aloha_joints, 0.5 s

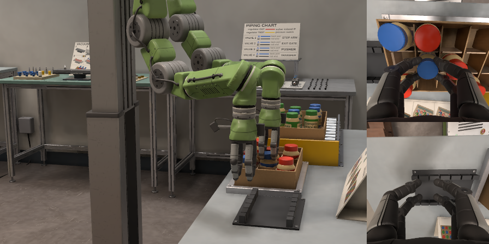R joints 41 -14 40 75 136 125 11, 363 -441 62, 0 -1 -100, 9 100 -1, 24, tips 19 -20 146, 18 20 146, -18 20 146, -18 -20 147. L joints -43 14 22 56 143 114 90, 422 -127 37, -2 1 -100, 10 99 1, 21, tips 19 18 146, 18 -19 146, -18 -20 145, -18 19 146. Torso joints 848. Base. Camera 454 -1881 474, -17 97 -19, 99 17 -1
[-0.754, 0.240, 0.386, 0.983, 2.493, 1.995, 1.566, 0.16, 0.019, 0.018, 0.146, 0.018, -0.019, 0.146, -0.018, -0.020, 0.145, -0.018, 0.019, 0.146, 0.709, -0.251, 0.697, 1.314, 2.375, 2.181, 0.188, 0.19, 0.019, -0.020, 0.146, 0.018, 0.020, 0.146, -0.018, 0.020, 0.146, -0.018, -0.020, 0.147, 0.848, 0.000, 0.000, 0.000]

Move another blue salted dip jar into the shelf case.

[-0.754, 0.241, 0.381, 0.983, 2.498, 1.986, 1.569, 0.20, 0.019, 0.021, 0.146, 0.018, -0.021, 0.146, -0.018, -0.022, 0.146, -0.018, 0.021, 0.146, 0.709, -0.249, 0.696, 1.312, 2.375, 2.181, 0.188, 0.19, 0.019, -0.020, 0.146, 0.018, 0.020, 0.146, -0.018, 0.020, 0.146, -0.018, -0.021, 0.146, 0.847, 0.000, 0.000, 0.000]
